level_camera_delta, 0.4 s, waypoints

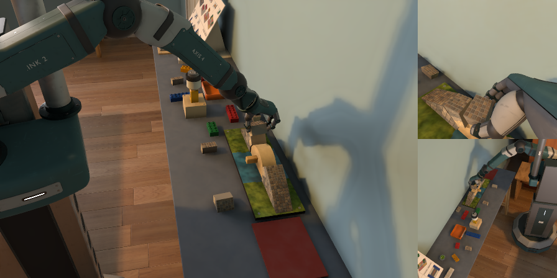R 160 633 865, -4 98 21, 96 -2 27, 44, tips 15 13 125, 21 72 125, 4 73 125. Base. Camera 1565, 0 62 78, 100 -1 0

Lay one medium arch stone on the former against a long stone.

R511522508506509504486t502522497i499486497m500492498 B500500500
